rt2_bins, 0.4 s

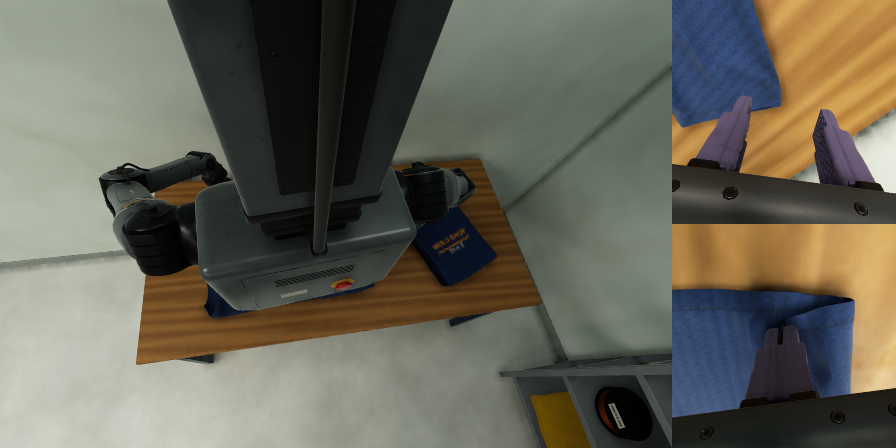R 86 -255 23, 0 0 -100, -99 -16 0, 2. L 496 229 112, 14 -1 -99, 86 50 11, 55. Base. Camera -240 43 1271, 41 -17 -89, -24 -97 8

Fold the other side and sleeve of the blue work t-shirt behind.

0 135 121 144 127 127 123 247 128 128 128 128 128 128 107 128 128 128
